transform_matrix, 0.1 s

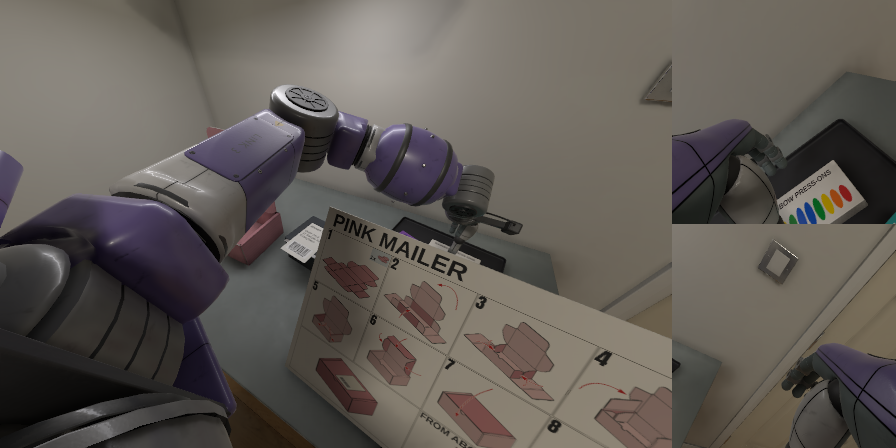R 531 -192 1106, 17 2 -99, 98 9 17, 80, tips 15 -1 124, 21 94 125, 4 95 125, -12 95 122. L 649 160 841, 0 0 -100, -99 -14 0, 74, tips 15 -2 125, 21 -91 125, 4 -92 125, -13 -92 121. Base. Head 49 40. Camera 165 64 1238, 50 57 -64, 75 -66 0
right matrix: -0.087 0.981 0.172 0.531 0.996 0.086 0.016 -0.192 0.001 0.173 -0.985 1.106; gripper: 0.080; thumb: 0.015 -0.001 0.124; index: 0.021 0.094 0.125; middle: 0.004 0.095 0.125; ring: -0.012 0.095 0.122
left matrix: 0.138 -0.990 0.000 0.649 -0.990 -0.138 -0.001 0.160 0.001 0.001 -1.000 0.841; gripper: 0.074; thumb: 0.015 -0.002 0.125; index: 0.021 -0.091 0.125; middle: 0.004 -0.092 0.125; ring: -0.013 -0.092 0.121
base: 0.000 0.000 0.000
head: 0.850 0.701

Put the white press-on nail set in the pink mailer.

right matrix: -0.087 0.981 0.172 0.531 0.996 0.086 0.016 -0.192 0.001 0.172 -0.985 1.106
left matrix: 0.139 -0.990 -0.001 0.650 -0.990 -0.139 -0.001 0.159 0.001 0.001 -1.000 0.816; index: 0.021 -0.092 0.125
